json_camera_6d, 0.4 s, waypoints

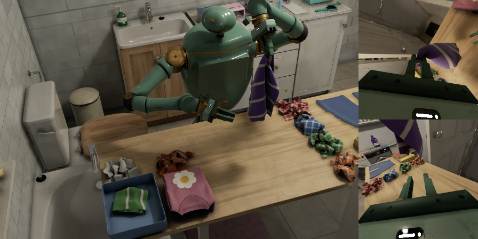R 233 -10 1652, 94 31 -17, -32 57 -75, 28. L 356 -259 1461, 21 97 -15, -34 21 92, 13. Base. Camera 1243, -7 -78 -62
{"right": {"position": [0.233, -0.010, 1.652], "rotation": [0.138, -0.760, -0.635, -0.324, 0.571, -0.754], "gripper": 0.028}, "left": {"position": [0.356, -0.259, 1.461], "rotation": [-0.918, 0.141, -0.371, -0.338, 0.212, 0.917], "gripper": 0.013}, "base": [0.000, 0.000, 0.000]}

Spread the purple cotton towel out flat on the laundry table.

{"right": {"position": [0.239, -0.017, 1.644], "rotation": [0.029, -0.757, -0.653, -0.382, 0.595, -0.707], "gripper": 0.028}, "left": {"position": [0.344, -0.268, 1.467], "rotation": [-0.844, 0.226, -0.487, -0.429, 0.261, 0.865], "gripper": 0.009}, "base": [0.000, 0.000, 0.000]}
